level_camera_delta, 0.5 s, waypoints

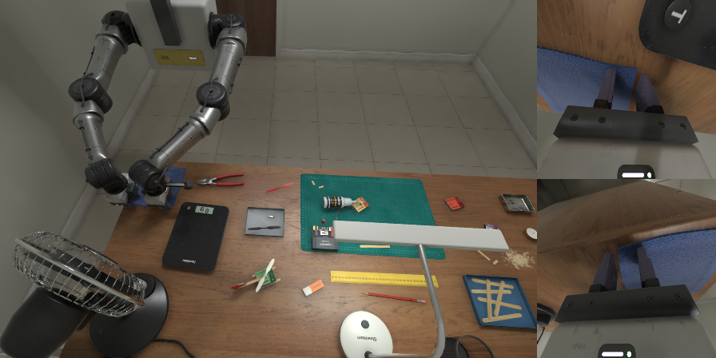R -483 791 450, 1 100 6, 7 -6 100, 33. L -359 792 443, 0 100 6, -7 6 -100, 33. Base. Camera 811, -1 83 56, 100 1 0

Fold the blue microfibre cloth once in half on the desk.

R500506499500500501496 L500506500500500500500 B500500500
